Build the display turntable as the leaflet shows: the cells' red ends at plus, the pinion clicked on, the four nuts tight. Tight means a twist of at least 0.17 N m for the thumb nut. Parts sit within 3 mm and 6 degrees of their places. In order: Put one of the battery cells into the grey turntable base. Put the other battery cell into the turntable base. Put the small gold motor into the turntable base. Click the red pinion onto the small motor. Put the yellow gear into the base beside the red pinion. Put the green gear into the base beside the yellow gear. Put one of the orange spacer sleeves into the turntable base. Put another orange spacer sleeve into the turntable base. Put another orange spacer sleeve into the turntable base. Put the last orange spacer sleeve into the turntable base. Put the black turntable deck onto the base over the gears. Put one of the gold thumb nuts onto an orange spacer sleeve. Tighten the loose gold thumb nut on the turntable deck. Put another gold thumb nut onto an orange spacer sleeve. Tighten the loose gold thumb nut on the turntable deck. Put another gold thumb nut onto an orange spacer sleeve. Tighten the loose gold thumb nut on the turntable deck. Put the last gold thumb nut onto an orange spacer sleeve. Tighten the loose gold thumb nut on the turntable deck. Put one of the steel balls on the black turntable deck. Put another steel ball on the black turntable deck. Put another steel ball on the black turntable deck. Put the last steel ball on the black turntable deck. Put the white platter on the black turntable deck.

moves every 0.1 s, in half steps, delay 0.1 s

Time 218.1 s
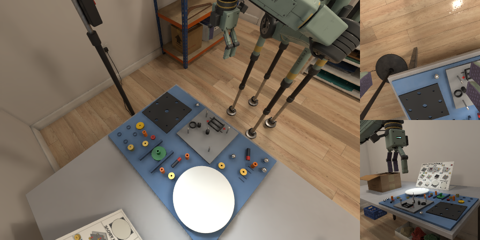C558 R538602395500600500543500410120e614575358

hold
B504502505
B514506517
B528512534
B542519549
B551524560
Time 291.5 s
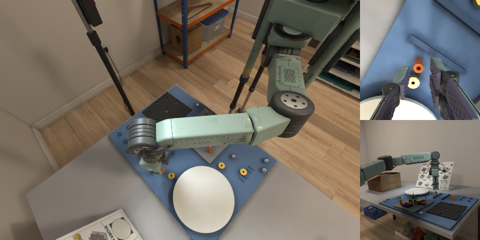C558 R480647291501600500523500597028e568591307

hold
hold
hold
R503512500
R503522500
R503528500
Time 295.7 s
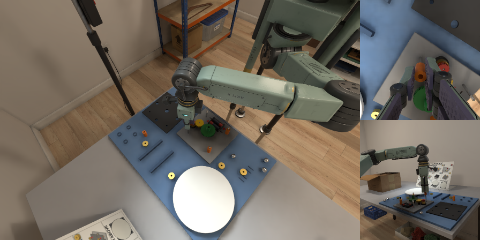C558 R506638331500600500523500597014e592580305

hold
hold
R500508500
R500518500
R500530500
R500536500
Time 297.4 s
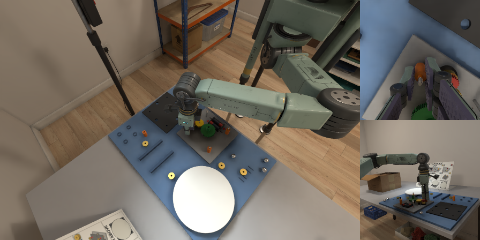C558 R506650331500600500524501597017e592585304

hold
hold
hold
R501492498
R500478497
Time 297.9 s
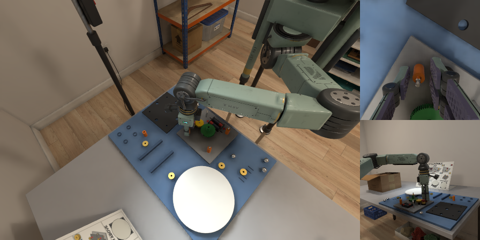C558 R506650331500600500524500597028e592585304

R497454498
R493428499
R466432498
R420462495
R386498496
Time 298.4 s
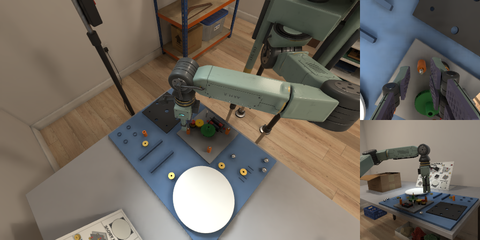C558 R499636330500600500524500597028e586579306

R374512502
R379512504
R378510503
R388518500
R402530501
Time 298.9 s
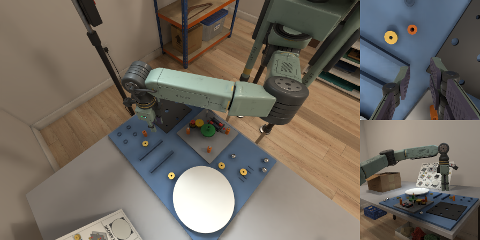C558 R468639331501600501524499597028e556584315

R433538501
R467540500
R490530500
R500516500
hold
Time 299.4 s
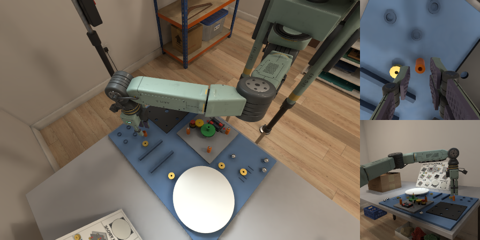C558 R459647331500600500524500597028e548588319

hold
hold
R499512502
R499526504
R499532504
R502528501
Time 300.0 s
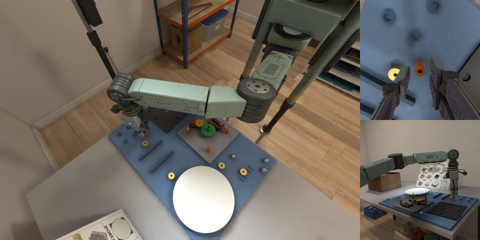C558 R459650331500600500524500597028e548590318

R502516501
hold
hold
hold
R500500500500500500481
hold
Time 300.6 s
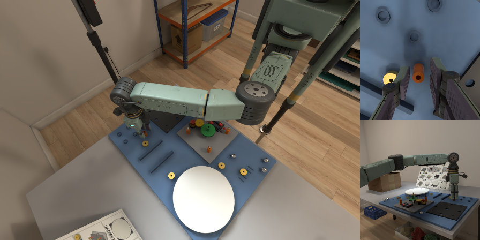C558 R459653332500600500524500597028e548591318

hold
hold
hold
hold
R500490500500500500494
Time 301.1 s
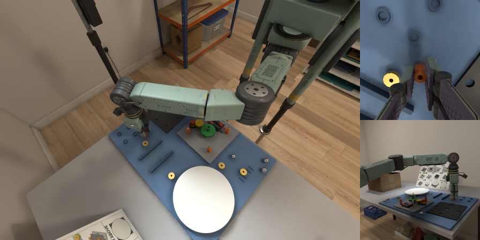C558 R459653332500600500524500597014e548591318

R500472500
R509442502
R525412507
R557408515
R593436525
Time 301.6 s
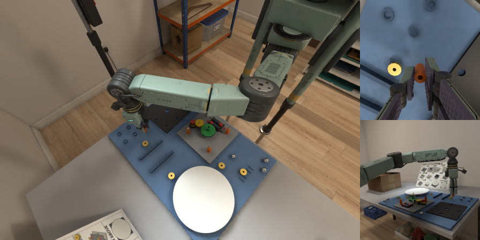C558 R462640332499600500524501597014e553583317

R619466533
R628486538e602482461
R630492539
R631492537
R632492536
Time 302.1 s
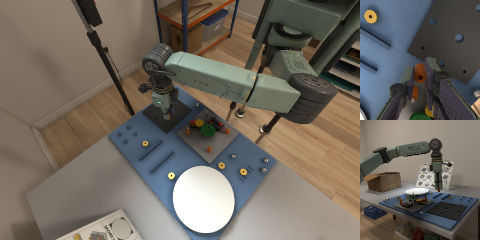C558 R493632341498600499524501597014e580576308

R628492538
R624498534
R617504529
R588516518
R545528510
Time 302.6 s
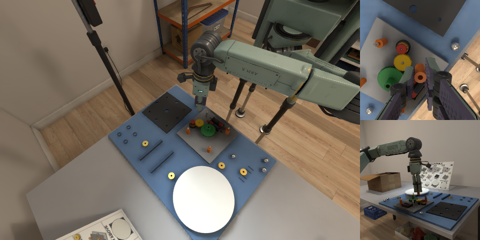C558 R524632350499600499524501597014e605575307

R515528504
R503516502
hold
R500500500
hold
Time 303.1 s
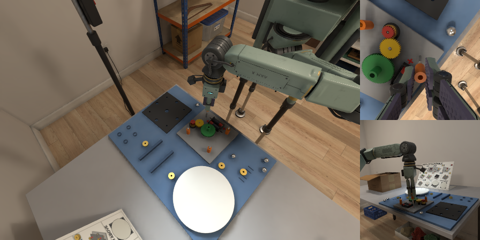C558 R527636351500600500524500597014e606577306

hold
R497504500
R497508500
R497508500
R499508502
hold
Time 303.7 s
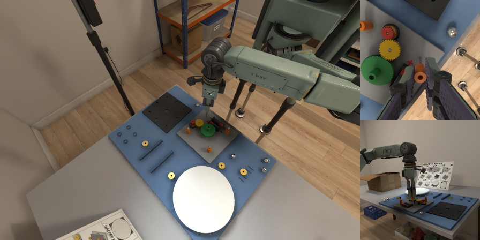C558 R527637351500600500524500597014e605578306

hold
hold
R500504500
R500506500
R502506501
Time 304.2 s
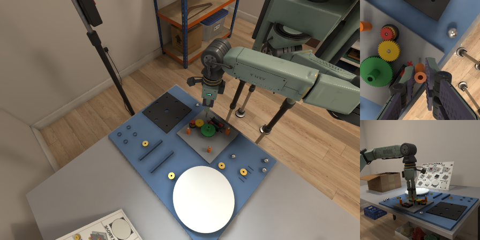C558 R527638351500600500524500597014e605578306

hold
hold
hold
R500508500
R498516499
R498528499
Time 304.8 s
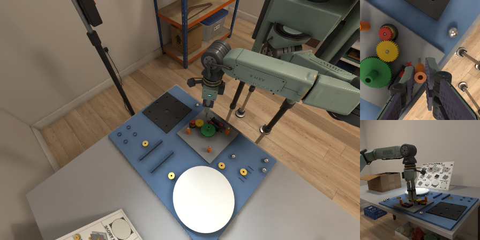C558 R527640351500600500524500597014e605579306

R498536499
R500540500
R500538500
R498528499
R497520500
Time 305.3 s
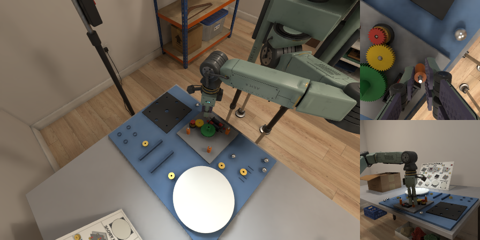C558 R527649351500600500524500597014e604582304

R497510500
hold
hold
R499504502500500500515
R499504502500500500509
hold
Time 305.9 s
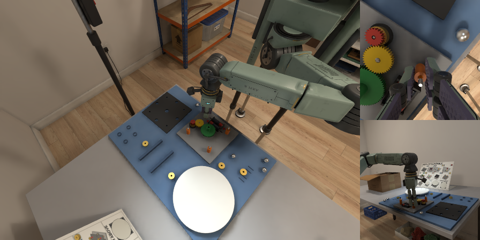C558 R527650351500600500524500597018e604582304

R500502500
hold
hold
R500492500
R502478501
R499450502499496502500
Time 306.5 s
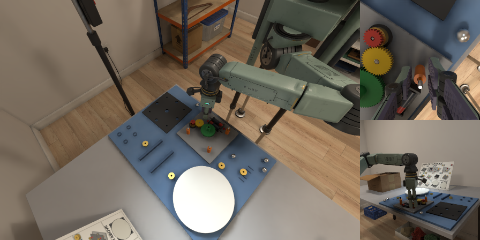C558 R527650351500600500524500597023e604582305

R493418505498492503500
R468414515493482509500e471470510
R427442531484468518500e418494501
R398478545480458525500e375510503
R387494553478452531500e359508514
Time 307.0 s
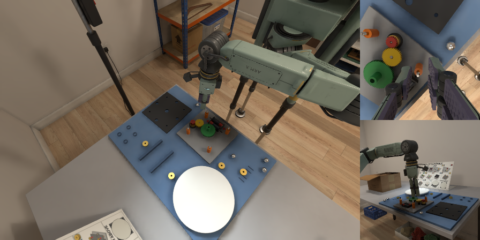C558 R517634355492599491507509599023e590577306

R388500554480452535500e367494530
R384504553483452538500e368500538
R382506552486454540500e376496550
R380508555489456543500e378490564
R388520554489458543500e387490572
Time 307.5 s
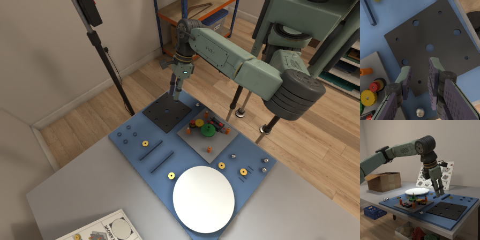C558 R488634368471591469462519590023e558576317

R393538555491458547500e389504576
R417560541492464545500e409524563
R448574527495470542500
R477570513497478533500
R492554507498488522500
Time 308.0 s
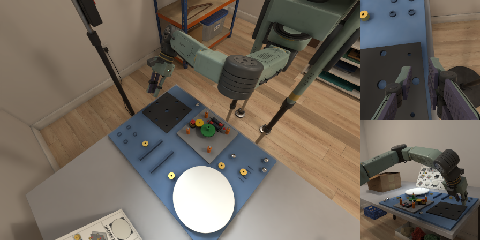C558 R467647378455574451430505571023e536582332

R499532502500494510500
hold
R500504500
hold
hold
R501506496
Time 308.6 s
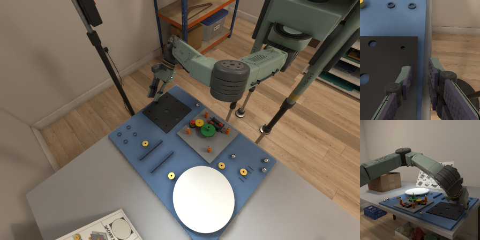C558 R467653379452571448427500569023e534584332

R502510491
R502508491
hold
hold
hold
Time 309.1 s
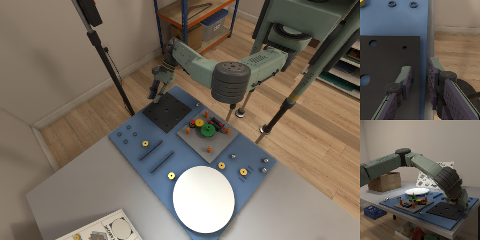C558 R467654378452571448427500569023e535585331

R502508501
R503514502
R503518502
R500516500
hold
R500504500
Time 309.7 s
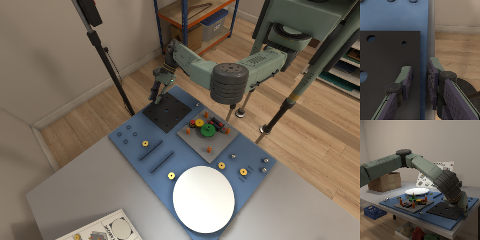C558 R467657378452571448427500569023e534586332

hold
hold
R496502505
R493502509
hold
hold
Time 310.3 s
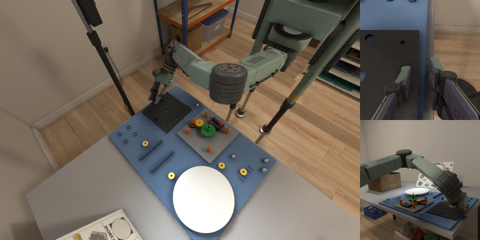C558 R467657379452571448427501568024e533587333

hold
R498502503502502501476
hold
hold
hold
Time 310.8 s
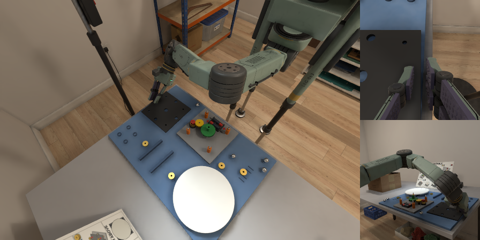C558 R466658379452571448427501569009e533587333

hold
hold
R497500500
R497496500
R497492500
R500486500498500499500
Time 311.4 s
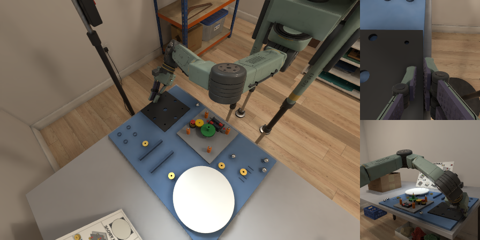C558 R466657379451571449428500569009e533587332

R501480498
R501474498497500498500
R501470498495500496500
R503468500495498496500
R503470500495500496500
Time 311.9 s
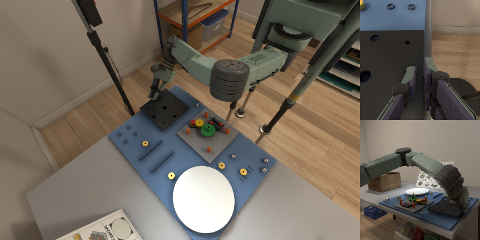C558 R466651379453571447427503569009e534583333

R500476500495500496500
R498484499
hold
hold
hold
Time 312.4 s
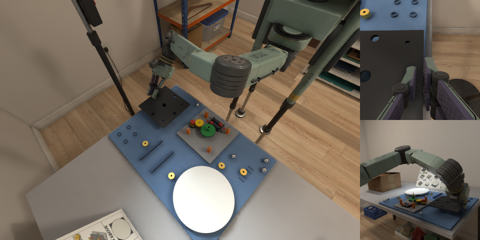C558 R466647379454570446427505569009e534581334

R500490500
R500480500
R500458500
R503444500498504499500
R511446496498520499500
R523464490498536499500e556506442
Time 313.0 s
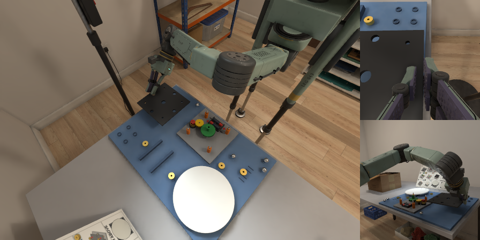C558 R467639379453570447429505570009e539576332

R535484482500546500500e577528418
R541498477501550498500e595526415
R544500476498548499500e606514424
R547498476498550499500e619516431
R549498477498550499500e626524437
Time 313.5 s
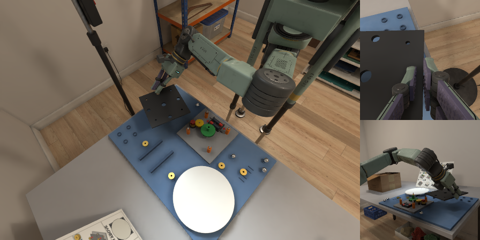C558 R476636374435571471464506593009e564582312

R546498478500550497500e632528446
R547500479498550499500e637532456
R549500477500550500500e640534468
R549500477500550500500
R549498477498550499500
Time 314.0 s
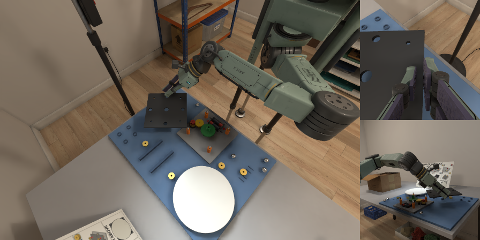C558 R489635368429571502508506600009e598590302

R549498477498550499500
R547498479500550500500
R547500479500550500500
R547500479498550499500
R549500477498548499500
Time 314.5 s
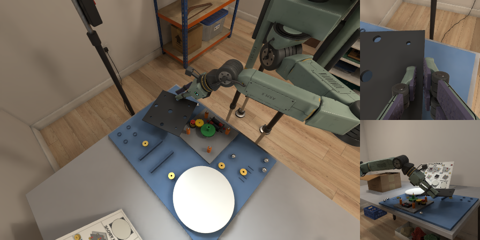C558 R501635363437571531550506587009e622602303

R555500475498546499500
R569500471501530498500
R583502466501514498500
R587502461
R583504459
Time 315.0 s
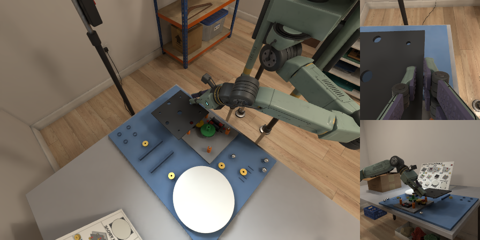C558 R518635355447571547571506570009e639616310

R586502456
R586500456
R576502458
R560508466
R536518480
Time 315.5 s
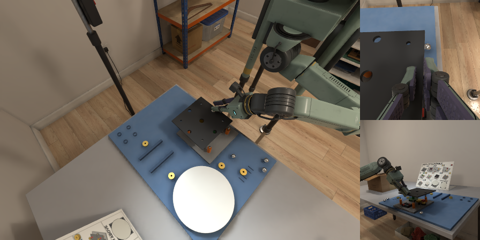C558 R539635344447571547571506570009e657624323

R516522492
R504516501
R502506501
hold
hold
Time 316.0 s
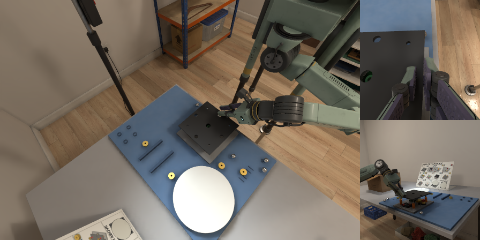C558 R542639343448571547571505570010e658626324

R501502498496498505500
R503506500495496506500
R504506501494496508500
R505506504495498506500
R502504504496498505500
hold
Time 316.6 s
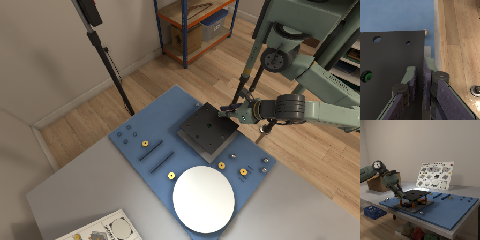C558 R543640343444570543569511571010e661629328

hold
hold
R500504497
R500510497498500499500
R500512497
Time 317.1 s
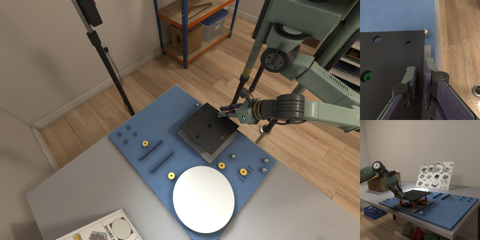C558 R543642343444571543569511572010e661629328

R500512500
R500508500
hold
hold
R500504500
R499510502
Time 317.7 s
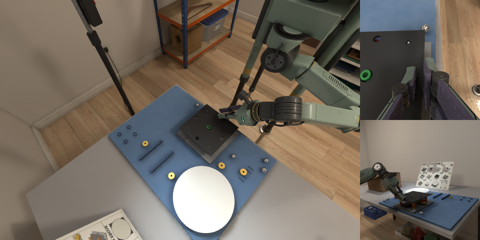C558 R543643343444571543569511572010e661630329

R499514502
R502514501
hold
R500502500
hold
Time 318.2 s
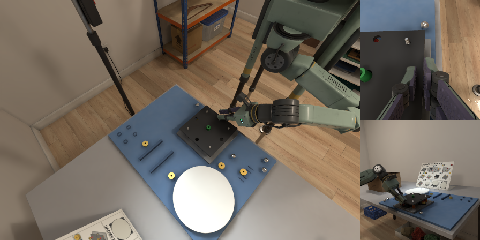C558 R543646343444571543569511572010e662632330

hold
R500500500500500500514
R500500500500500500506
hold
hold
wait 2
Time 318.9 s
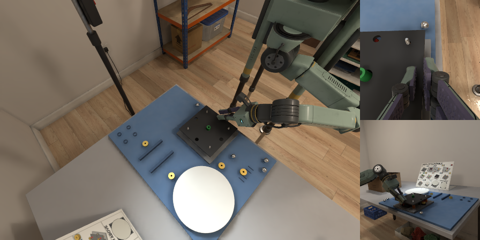C558 R542646343444571543569511572011e662631329

hold
hold
R500498500
R500490500
R500480500
R500474500
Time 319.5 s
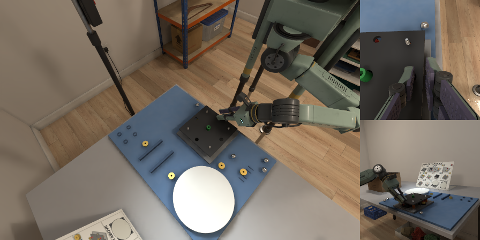C558 R543645344444571543569511572016e662630329

R499476502
R499484502
hold
hold
hold
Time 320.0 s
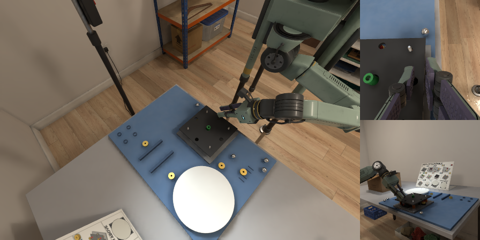C558 R542641344444571543569511572016e661628328

R500490500502496494519
R501480496504488485500
R499474476507474472500
R496480451510462462500
R491490424510448452500
R486502405509438446500
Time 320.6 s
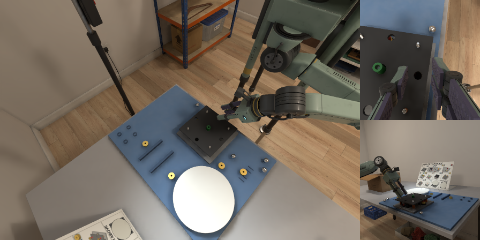C558 R542636337452580536553493585035e657608321

R484506398505432445500
R484508398501430447500
R487508398497428452500
R489508394493424454500e419426480
R493510395488422457500e424466473
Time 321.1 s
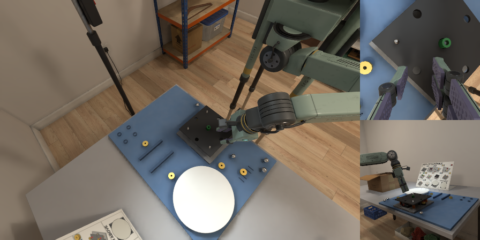C558 R538638311477596518488479597035e639581315

R496516408484424462500e430496470
R498542438485438470500e445516472
R499566469486456479500e461520479
R499566492490478490500
R501548498
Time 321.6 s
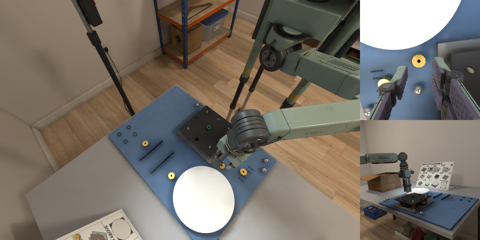C558 R537648295500600501437499577035e626583309

R500524500
hold
hold
hold
R500510503
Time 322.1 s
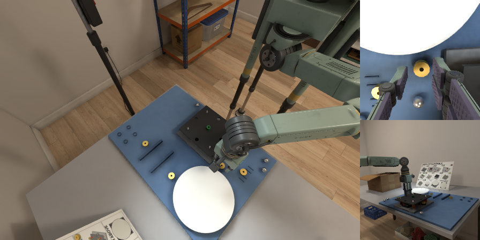C558 R537652295500600500436500577035e627584308

R501520506
R499524504
R497522500
R498514499
hold
